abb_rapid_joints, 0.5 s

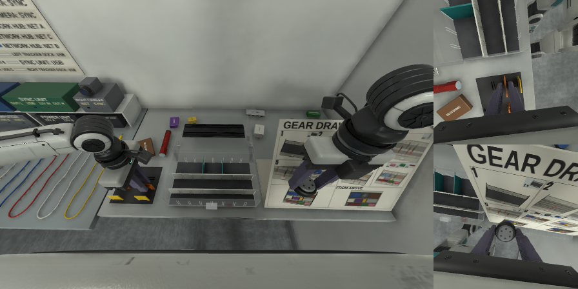R joints 91 66 -83 139 96 -95 74, 299 -234 156, 0 0 -100, 0 -100 0, 56. L joints 80 64 -97 128 77 -81 -25, 342 249 42, 0 0 -100, -100 2 0, 17. Torso joints 398. Base. Head 0 52. Camera 145 0 520, 62 0 -79, 0 -100 0
T_ROB_R: MoveAbsJ [91.5,65.6,-83.4,139.1,96.3,-94.7,73.8], vmax, fine, tool0;
T_ROB_R: g_MoveTo 56.0;
T_ROB_L: MoveAbsJ [80.4,63.6,-96.7,127.8,77.4,-80.8,-25.4], vmax, fine, tool0;
T_ROB_L: g_MoveTo 16.8;
Set_torso [397.5];
Set_base [0.0,0.0,0.0];
Set_head [0.1,51.9];

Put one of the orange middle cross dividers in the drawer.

T_ROB_R: g_MoveTo 49.2;
T_ROB_L: MoveAbsJ [79.2,63.2,-97.3,127.2,75.9,-79.7,-25.3], vmax, fine, tool0;
Set_base [0.1,0.0,0.0];
Set_head [0.2,51.9];
